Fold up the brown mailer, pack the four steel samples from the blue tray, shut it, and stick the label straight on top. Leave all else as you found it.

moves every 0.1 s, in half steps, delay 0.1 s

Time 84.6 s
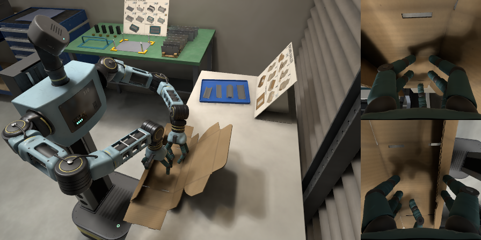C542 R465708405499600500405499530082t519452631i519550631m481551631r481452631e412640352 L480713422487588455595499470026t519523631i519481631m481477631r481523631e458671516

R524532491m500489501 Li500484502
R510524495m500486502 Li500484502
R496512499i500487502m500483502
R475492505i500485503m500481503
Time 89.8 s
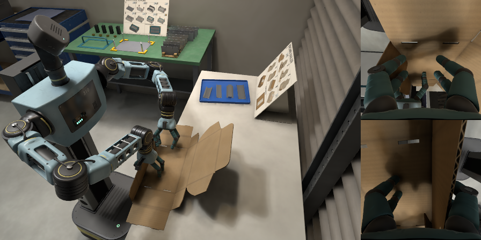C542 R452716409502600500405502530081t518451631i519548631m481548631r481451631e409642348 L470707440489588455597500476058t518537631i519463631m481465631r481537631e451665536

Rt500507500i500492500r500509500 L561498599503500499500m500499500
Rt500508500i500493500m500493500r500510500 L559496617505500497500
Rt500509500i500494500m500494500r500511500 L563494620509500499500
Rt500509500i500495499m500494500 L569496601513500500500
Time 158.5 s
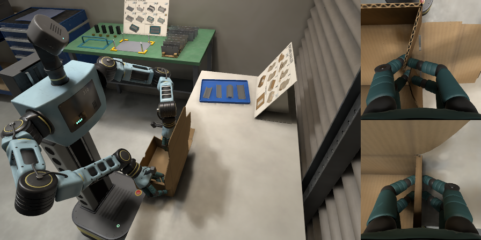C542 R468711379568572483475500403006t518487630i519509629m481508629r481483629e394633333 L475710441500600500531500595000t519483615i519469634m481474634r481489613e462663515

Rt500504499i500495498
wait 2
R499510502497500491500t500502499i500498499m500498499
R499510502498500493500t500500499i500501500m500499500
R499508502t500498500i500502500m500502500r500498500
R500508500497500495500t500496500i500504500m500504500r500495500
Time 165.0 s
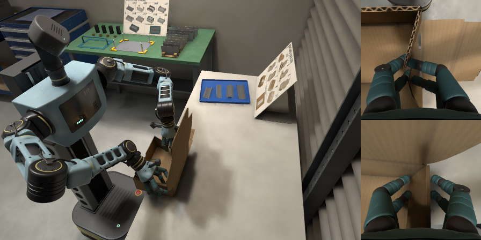C542 R470707380563572471475483405040t519472631i519528631m481528631r481472631e402628340 L476710441505600498530500595000t518483615i519469634m481475634r481489613e462663517

R505496497488498492500
R504496499488498492500
R505496497488498492500r500503499 L497506501504500495500
R503496497488500492500
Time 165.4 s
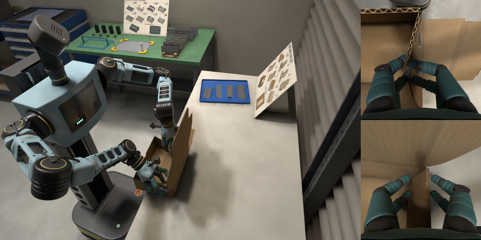C542 R471707380566567467475478406040t519472631i519528631m481528631r481472631e403628341 L476710440506600498530500595000t518483615i519469634m481475634r481489613e462663517

R503498497488500492500
R503498499492500493500
Rr500502500
hold
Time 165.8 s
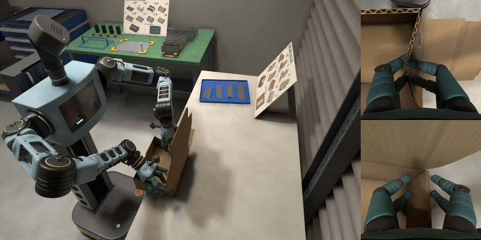C542 R472706379569562463474473407040t519472631i519528631m481528631r481473631e405629343 L476711440507600498530500595000t518483615i519469634m481475634r481489613e462663517

hold
Rt500505500i500495500m500496500r500501500
R498502499r500499500
Ri500495500m500495500
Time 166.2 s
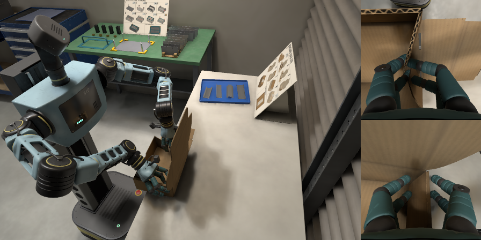C542 R472706379569562462474473407034t519475631i519525631m481526631r481472631e405629343 L476711440507600498530500595000t518483615i519469634m481475634r481489613e462663517

R499504497t500505500i500495500m500496500
Ri500495500m500496500
Rt500504500i500495500m500496500 L499504504
R498502499t500504500i500495500m500496500
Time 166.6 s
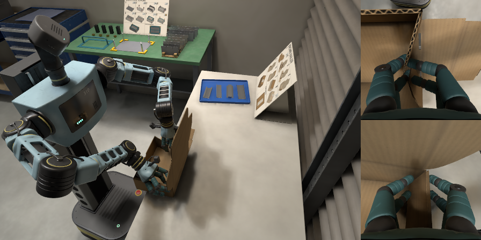C542 R472707379569562462474473407024t519480631i519520631m481521631r481471631e405629343 L476711440507600498530500595000t518483615i519469634m481475634r481489613e462663517

Rt500504500i500499500m500496500
R498502499t500504500i500501500m500496500r500500501
Rt500504500m500496500
R499502497t500504500m500496500
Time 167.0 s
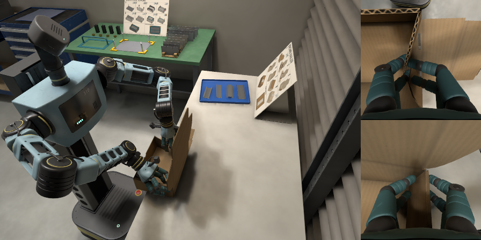C542 R472707379569562462474473407020t519484631i519520631m481517631r481471631e405630343 L476711441507600498530500595000t518483615i519469634m481475634r481489613e462663517

Rt500504501m500501501
Rt500504500m500503500r500500499
R497500497t500505500m500503500
R497500495t500502499i500496499m500496499r500505499
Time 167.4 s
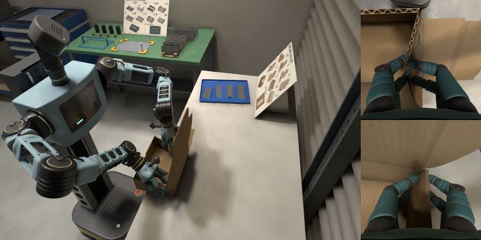C542 R472707379569562463474473407015t519489631i519520631m481518631r481470631e405630343 L476710441507600498530500595000t518483615i519469634m481475634r481489613e462663517

Rt500505497i500491497m500489497r500511498
Rt500509496i500485495m500484495r500516497
R497498495t500512494i500483493m500483493r500518495
R497498495t500510496i500487495m500490496r500510498
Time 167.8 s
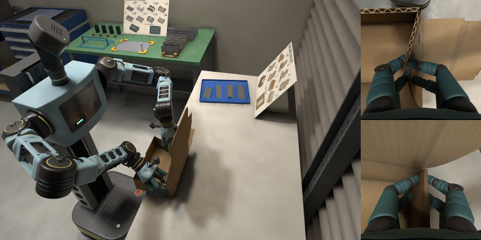C542 R472707378569562462474473407007t519491630i519514630m481507628r481480629e405630343 L476710441507600498530500595000t518483615i519469634m481475634r481489613e462663517

Rt500506497i500493498m500497499r500503499
Rm500498499
Rt500507497i500492497m500496498r500505498
Rt500506498i500493498m500498499r500503499
Rt500508497i500492497m500496498r500505498
Rt500509496i500490496m500494497r500507498
Rt500510495i500488495m500492496r500509497
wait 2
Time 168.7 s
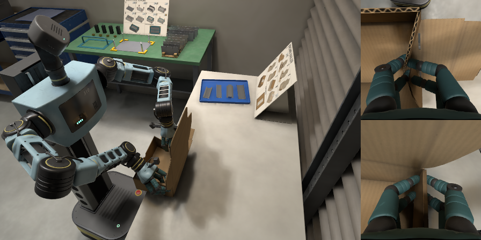C542 R472707378569562463474473407005t519492630i519513629m481505628r481483629e405630343 L476710441507600498531500595000t518483615i519469634m481475634r481489613e462663517

Rt500507497i500491496m500495497r500506498
R498500499t500506498i500493498m500497499r500504499
R498502499t500505498i500494498m500498499r500502499
Rt500504498i500495498m500499499
R498504499t500504499i500497499m500501500r500499500
R496506499t500502500i500499500m500503501r500497501
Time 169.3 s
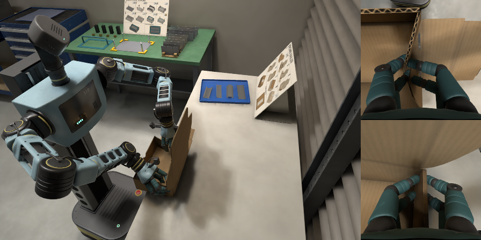C542 R472707378569562462474473407006t519491630i519513630m481506628r481482629e405630343 L476710441507600498531500595000t518483615i519469634m481475634r481489613e462663517

R496510499
R496510499t500503499m500501500r500499500
R498512499t499506498i500494498m500496499r500503499
R498512499i500493498m500495499r500505499
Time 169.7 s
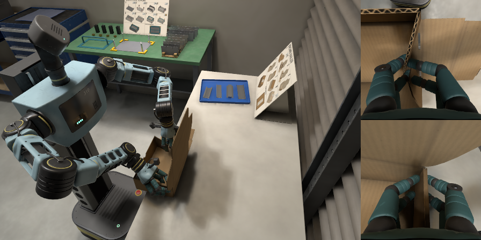C542 R472708378569561462474473407006t519492630i519514630m481508628r481481629e405631343 L476710441507600498530500595000t518483615i519469634m481475634r481489613e462663517

R498514499
R497516497m500496499r500502500
R497518497
R497518497
